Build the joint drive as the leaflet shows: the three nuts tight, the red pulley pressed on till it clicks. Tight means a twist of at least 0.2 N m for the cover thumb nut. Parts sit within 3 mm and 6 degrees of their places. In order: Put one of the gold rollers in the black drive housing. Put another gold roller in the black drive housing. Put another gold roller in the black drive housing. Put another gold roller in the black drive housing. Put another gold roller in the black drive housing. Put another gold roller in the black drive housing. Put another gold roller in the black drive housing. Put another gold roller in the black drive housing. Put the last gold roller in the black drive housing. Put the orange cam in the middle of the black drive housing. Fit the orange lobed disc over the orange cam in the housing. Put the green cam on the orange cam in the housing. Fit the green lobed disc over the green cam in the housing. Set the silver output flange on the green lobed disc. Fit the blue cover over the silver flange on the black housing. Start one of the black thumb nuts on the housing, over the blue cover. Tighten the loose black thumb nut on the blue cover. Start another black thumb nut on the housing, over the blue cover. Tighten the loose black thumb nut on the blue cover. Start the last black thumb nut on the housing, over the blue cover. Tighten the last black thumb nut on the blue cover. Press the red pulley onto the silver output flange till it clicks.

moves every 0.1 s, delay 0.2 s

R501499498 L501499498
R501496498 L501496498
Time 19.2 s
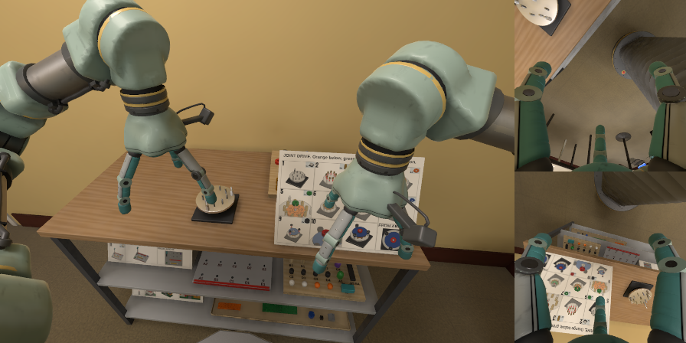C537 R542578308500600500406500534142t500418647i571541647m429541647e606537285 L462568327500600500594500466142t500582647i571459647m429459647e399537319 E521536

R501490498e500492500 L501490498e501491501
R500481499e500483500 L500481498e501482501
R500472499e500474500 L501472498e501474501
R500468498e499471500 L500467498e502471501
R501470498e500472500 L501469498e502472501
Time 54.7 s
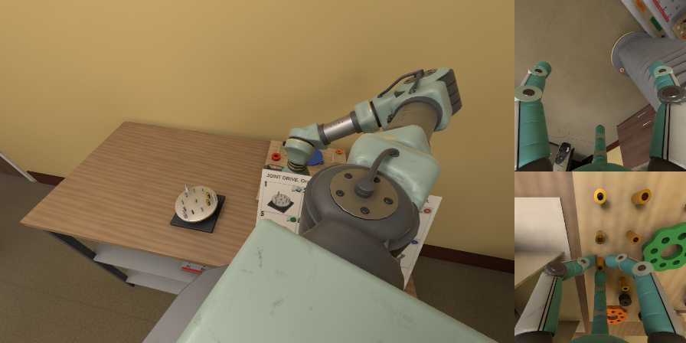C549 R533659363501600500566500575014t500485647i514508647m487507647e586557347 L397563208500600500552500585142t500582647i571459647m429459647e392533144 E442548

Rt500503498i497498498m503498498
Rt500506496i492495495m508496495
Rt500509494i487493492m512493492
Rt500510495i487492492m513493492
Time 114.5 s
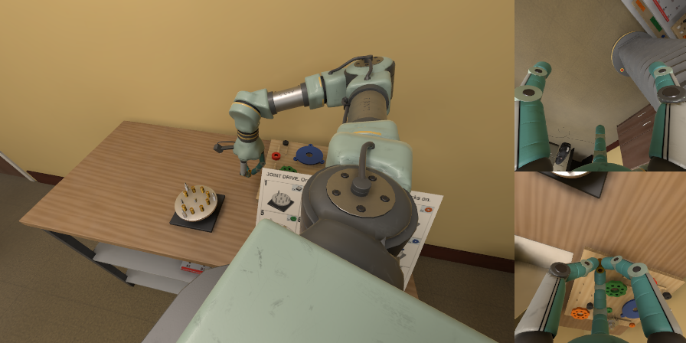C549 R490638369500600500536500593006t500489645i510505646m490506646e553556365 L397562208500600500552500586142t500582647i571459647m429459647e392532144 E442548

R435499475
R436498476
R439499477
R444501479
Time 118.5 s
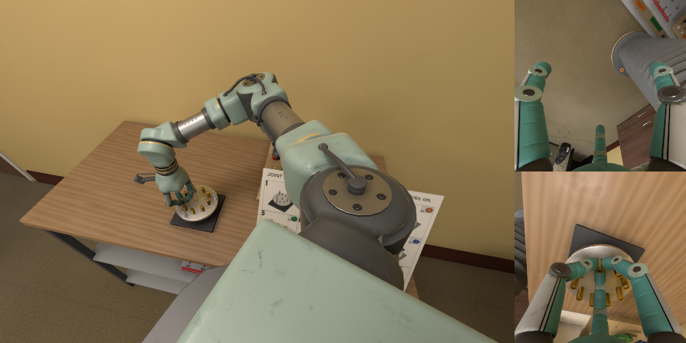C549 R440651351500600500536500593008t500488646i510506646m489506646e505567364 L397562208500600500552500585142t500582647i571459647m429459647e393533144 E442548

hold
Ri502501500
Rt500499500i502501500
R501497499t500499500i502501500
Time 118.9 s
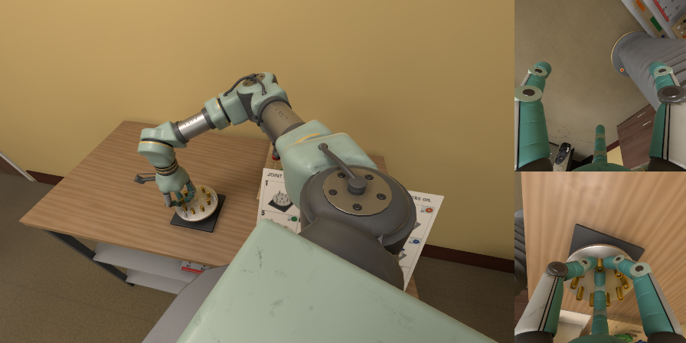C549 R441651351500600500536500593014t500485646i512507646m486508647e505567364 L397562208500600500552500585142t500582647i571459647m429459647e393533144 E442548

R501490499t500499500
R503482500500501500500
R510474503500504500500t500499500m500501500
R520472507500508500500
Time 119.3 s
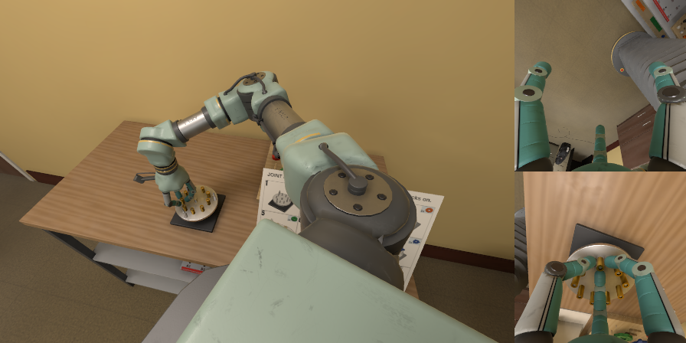C549 R441648351500600500537500593016t500484646i514508646m486508647e506565365 L397562208500600500552500585142t500582647i571459647m429459647e393533144 E442548

R537477513500511500500
R552485519500512500500
R563493523500512500500
R567497525500511500500
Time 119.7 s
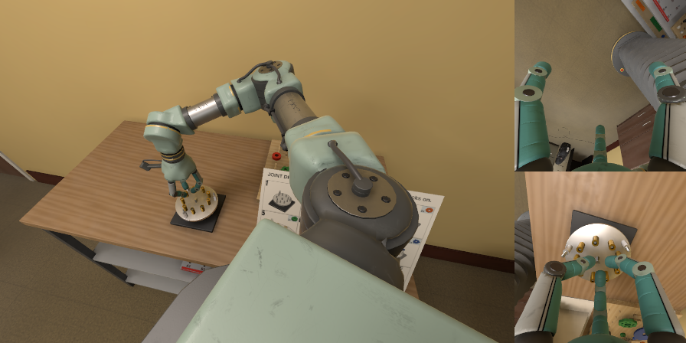C549 R452640356500600500547500588017t500483646i514508646m486508647e519561368 L397562208500600500552500585142t500582647i571459647m429459647e393533144 E442548

R568499525500511500500
R568499525500511500500
R568499525500511500500
R568499525500511500500
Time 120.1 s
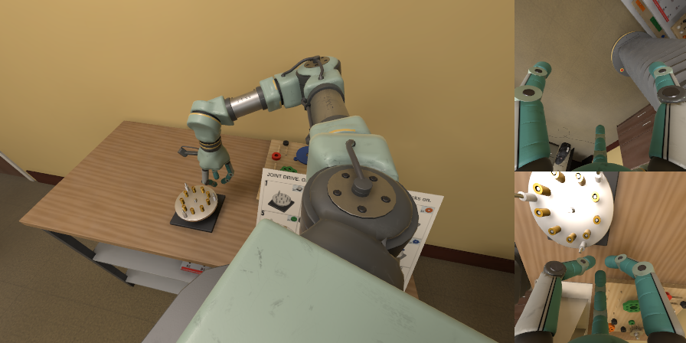C549 R476640365499600500560500580017t500483646i514508646m486509647e544559367 L397562208500600500552500585142t500582647i571459647m429459647e392533144 E442548

R568499524500512499500
R568498524500512499500
R568498525500511500500
R568498525500511500500e544495475
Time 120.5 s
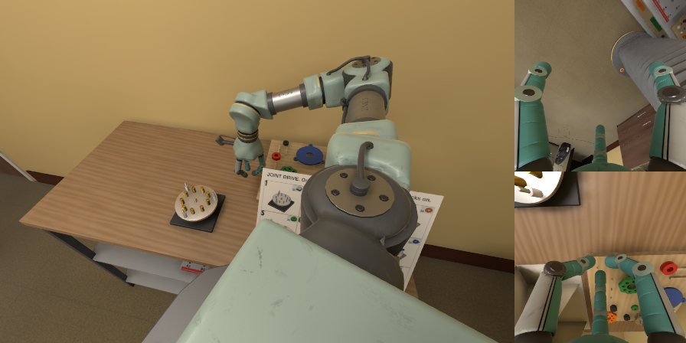C549 R501640375500600500571500570017t500483646i514508646m486509647e566557360 L397562208500600500552500585142t500582647i571459647m429459647e392533144 E442548

R568499525500511500500e539497474
R568499525500511499500e535499475 Le499501502
R569498530503511499500
R571498534506512498500
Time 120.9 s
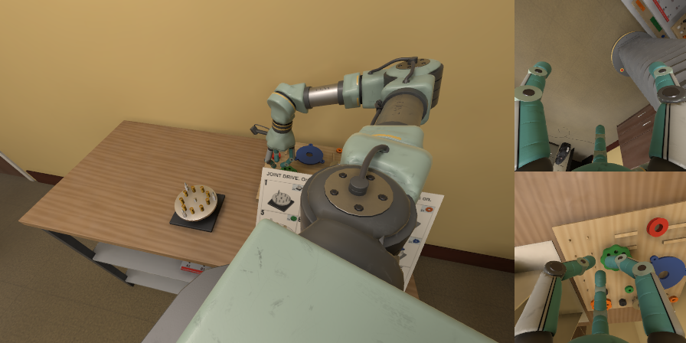C549 R527639385500600500580500560017t500483646i514508646m486509647e583554350 L397562208500600500552500585142t500582647i571459647m429459647e392532144 E442548

R573498537507512498500
R573498538508511498500e516499486
R573497539508511498500e513502489
R572497538508511498500e508505492 Le499501501
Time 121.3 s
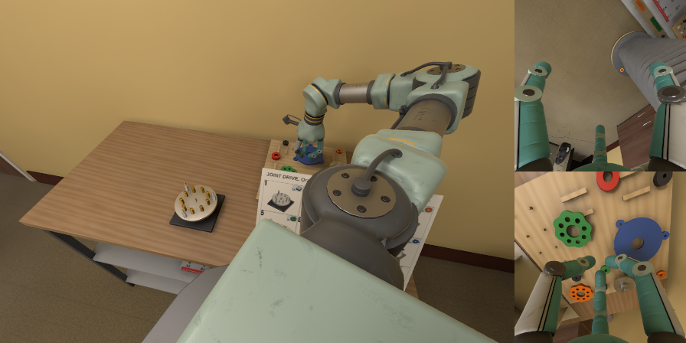C549 R553639399502600507588495547017t500483646i514508646m486509647e591553343 L396562208500600500552500585142t500582647i571459647m429459647e392533144 E442548

R569497536508512498500e503505496
R564498535508511499500e498505501
R554503531509511499500e495507504
R543507526508510499500e492511507
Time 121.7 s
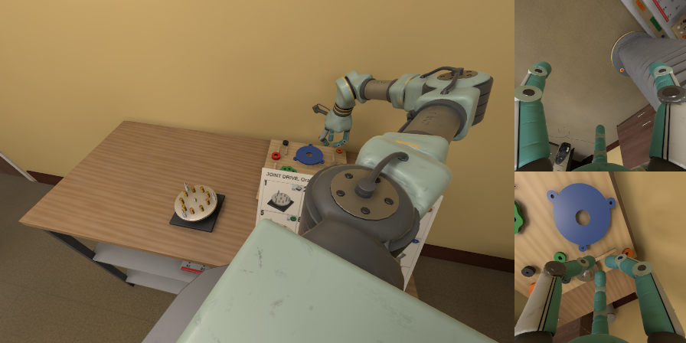C549 R579639414505599516594490532017t500483646i514508646m486509647e593555341 L396562208500600500552500585142t500582647i571459647m429459647e391533144 E442548

R526511517506508499500
R513512508503506500500
R504508501502503500500
R501503499
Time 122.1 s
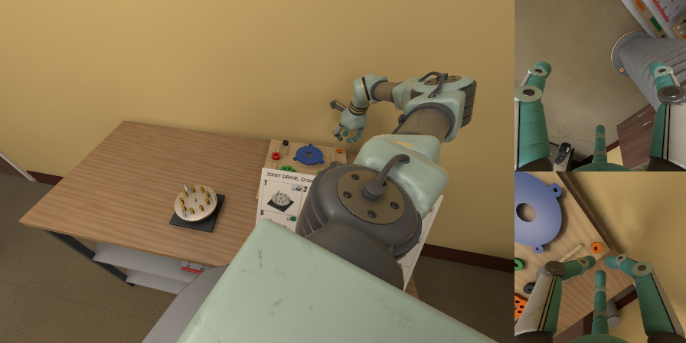C549 R590643422508597522597488521017t500483646i514508646m486509647e590559343 L396562208500600500552500585142t500582647i571459647m429459647e391533144 E442548

hold
hold
hold
hold
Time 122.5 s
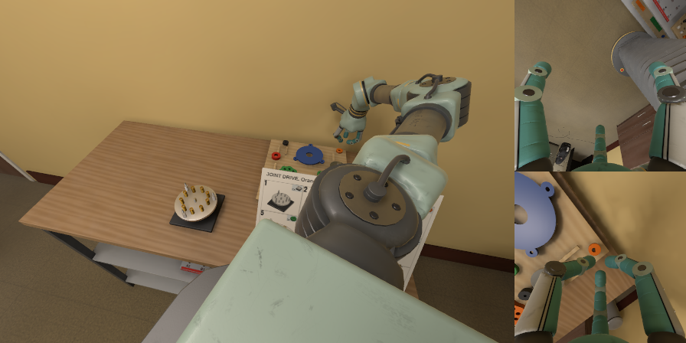C549 R591644422508597523597487520017t500483646i514508646m486509647e590559344 L396562208500600500552500585142t500582647i571459647m429459647e391533144 E442548

hold
R500498498
R499498498
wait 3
R500501498 L501502498
R500507498e499509501 L500508498e501506499
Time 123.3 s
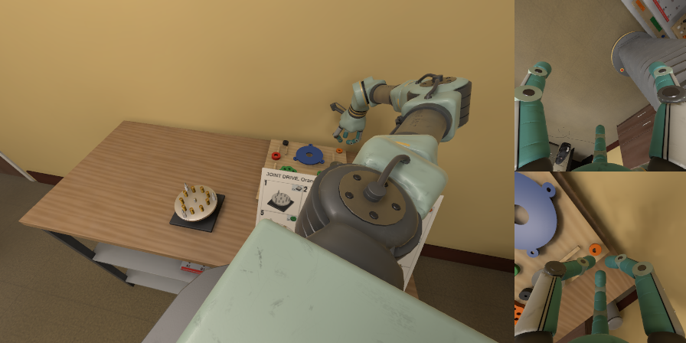C549 R590644422508597523597487520017t500483646i514508646m486509647e590559344 L396562208500600500552500585142t500582647i571459647m429459647e391533144 E442548

R500516498e499518501 L500517498e501515499
R500523499e498525501 L500524498e501523500
R501523499e499527501 L501525498e500526501
R501518499e500524500 L501519499e500521502
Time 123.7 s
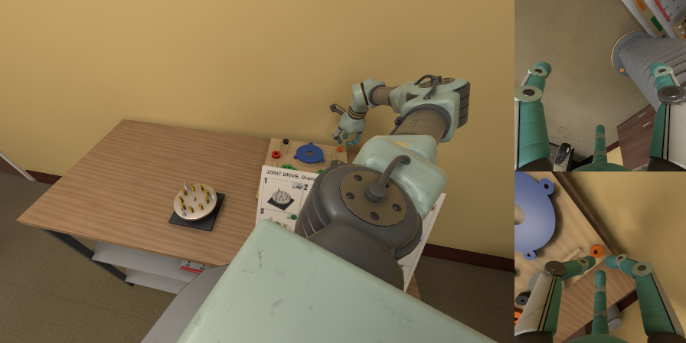C549 R590645422508597523597487520017t500483646i514508646m486509647e590559344 L396563208500600500552500585142t500582647i571459647m429459647e392533144 E442548

R501510499e500516501 L501510499
hold
L500499498
R500498498
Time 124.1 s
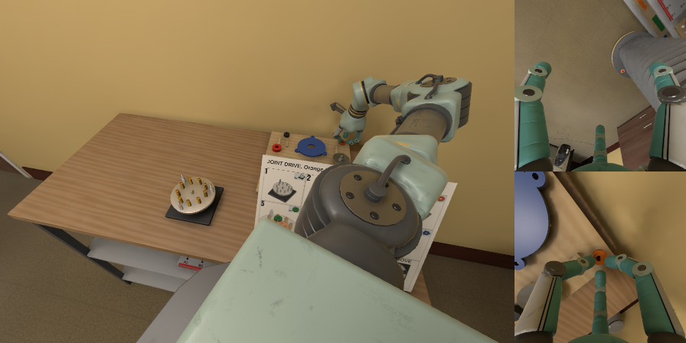C549 R591644422508597523597487520017t500483646i514508646m486509647e590559343 L397562208500600500552500585142t500582647i571459647m429459647e392532144 E442548

hold
hold
R500501503500501500500t500501500i499499500m502498500
R501502507t500504500i497498500m504497500
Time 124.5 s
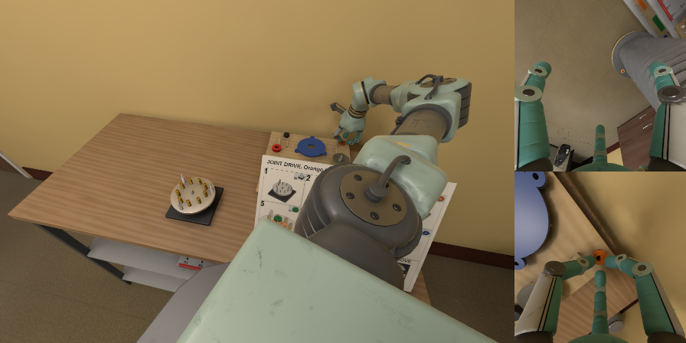C549 R590644422508597523597487520017t500483646i514508646m486509647e590559344 L396562208500600500552500585142t500582647i571459647m429459647e392532144 E442548

R501503506500501500500m504497500
R501504502t500504501i496498501m505498500
R500504499t500504501i496498501
R501502498t500502500i498499499m503498499
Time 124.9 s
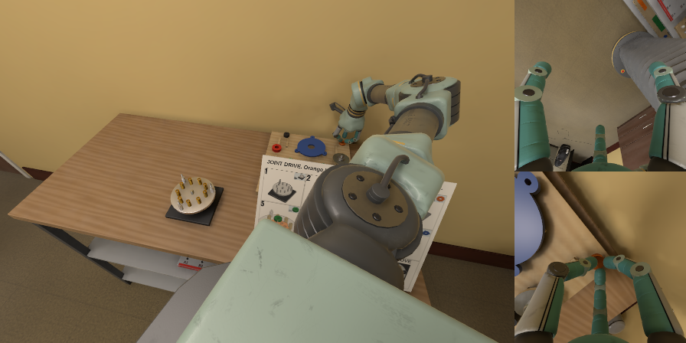C549 R591646424508597523597487519009t500487646i511507647m490506647e587560346 L396562208500600500552500585142t500582647i571459647m429459647e392532144 E442548

R501502498t500505498i493496496m507495496
Rt500500501i499499500m500499500
R501501498500499500500i500500501m499501501
R501501495t500497502
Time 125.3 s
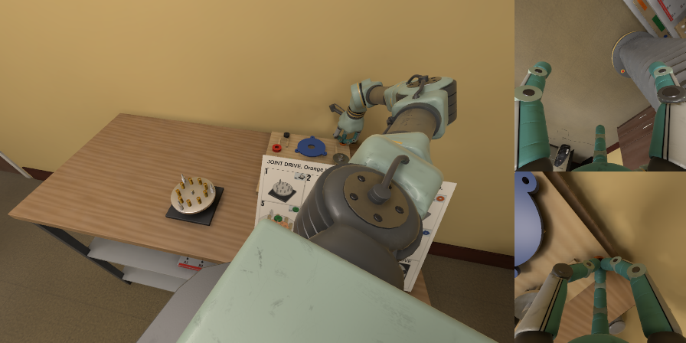C549 R591647424508597523597487519000t500493645i508505646m493504646e587560347 L396562208500600500552500585142t500582647i571459647m429459647e392532144 E442548

R501502491500497499500
R502502488499496499500t500496502
R502502486499495499500t500495502m499499500
R502501485499495499500
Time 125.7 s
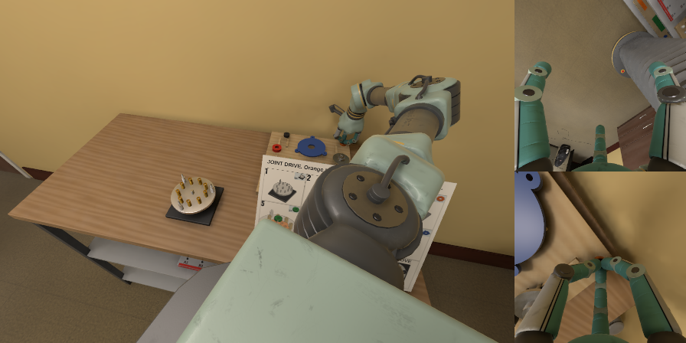C549 R591647423508597523597487522001t500493645i508505647m493505647e589560345 L396562208500600500552500585142t500582647i571459647m429459647e392532144 E442548

R502502485499495499500t500494503
R501502485499495498500t500494503
R501502484499495498500t500494503
R501502484499495498500t500493503
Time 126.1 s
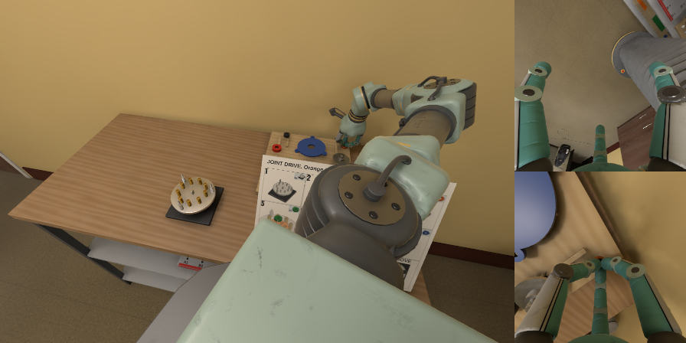C549 R591647418508597523595486528001t500493645i508505647m492505646e592559342 L396562208500600500552500585142t500582647i571459647m429459647e392532144 E442548

R502502486499495499500
R502501488499496499500t500492504
R501502491
hold
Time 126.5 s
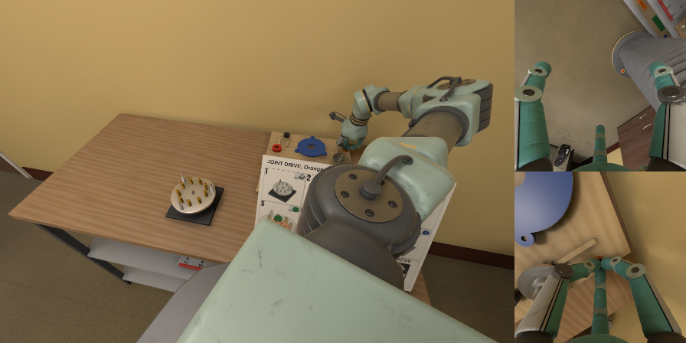C549 R591647414508597523593484534002t500492646i508505647m492505647e596557338 L396562208500600500552500585142t500582647i571459647m429459647e392532145 E442548

R501502497t500492504
hold
hold
Rt500491503
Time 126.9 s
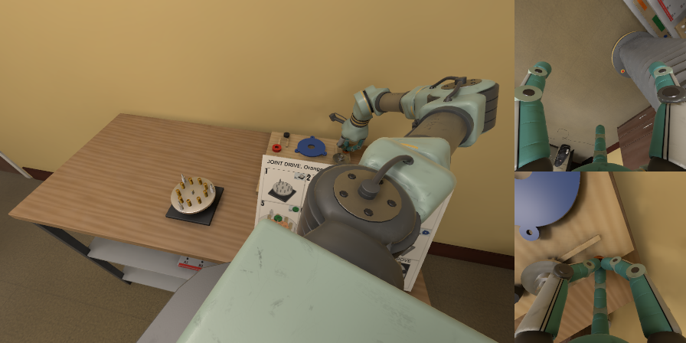C549 R591646413508597523592484535002t500492646i508505647m492505647e596557338 L396562208500600500552500585142t500582647i571459647m429459647e392532145 E442548

R501501499t500486503i504502500m496502500
R501497499t500476502i511506500m489507500
R501492499t500470502i514508500m486508500
R502492499497501501500t500477500m488507500
R502493499494502503500t500500499
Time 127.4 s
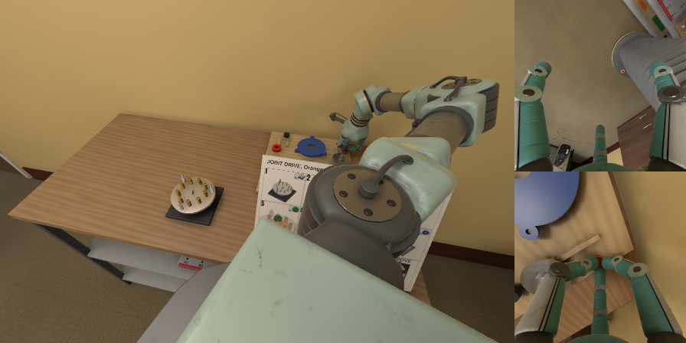C549 R591646413508597523592484535022t500476648i514508646m486508646e596556338 L396562208500600500552500585142t500582647i571459647m429459647e392532144 E442548

R501495499491502504500t500510499m497501500
R501497499490503504500
R501499499489503504500
R501501500490503504500t500502500
